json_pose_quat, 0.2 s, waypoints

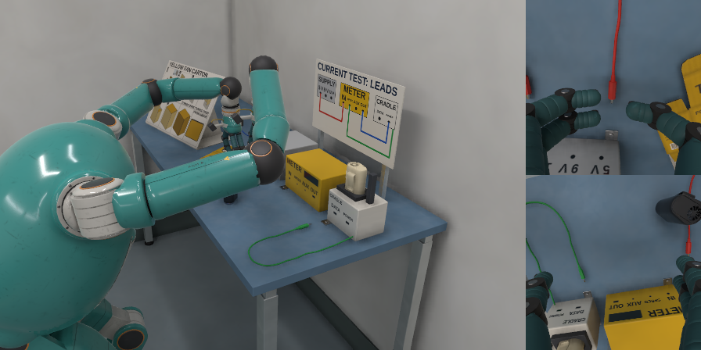R 507 -1 190, 0 0 -100, 0 100 0, 126, tips 0 -75 146, 12 74 147, -12 74 147. L 506 316 66, 0 0 -100, -15 99 0, 23, tips 0 21 130, 12 -20 131, -12 -20 131. Base. Camera 137 -1042 668, 30 85 -43, 94 -33 1
{"right": {"position": [0.507, -0.001, 0.190], "rotation": [0.001, 0.000, 1.000, 0.000], "gripper": 0.126, "thumb": [0.000, -0.075, 0.146], "index": [0.012, 0.074, 0.147], "middle": [-0.012, 0.074, 0.147]}, "left": {"position": [0.506, 0.316, 0.066], "rotation": [0.002, 0.076, -0.997, -0.001], "gripper": 0.023, "thumb": [0.000, 0.021, 0.130], "index": [0.012, -0.020, 0.131], "middle": [-0.012, -0.020, 0.131]}, "base": [0.000, 0.000, 0.000]}

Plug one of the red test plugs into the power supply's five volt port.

{"left": {"position": [0.506, 0.316, 0.046], "rotation": [0.001, 0.075, -0.997, 0.000]}}
